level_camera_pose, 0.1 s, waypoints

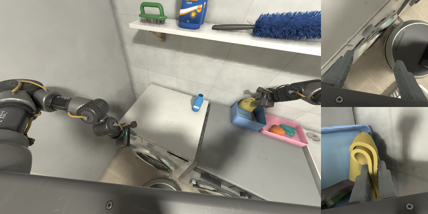R 654 543 514, 3 84 55, 28 -53 80, 12. L -147 581 243, 36 93 11, 13 7 -99, 63. Base. Head 5 50. Camera 1007, 0 77 64, 100 0 0
R664636378503584555528447580012 L463645311536593511513507401063 B500500500 E500500

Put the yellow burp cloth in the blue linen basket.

R662637375502583556527446580010 L463645310 E498500
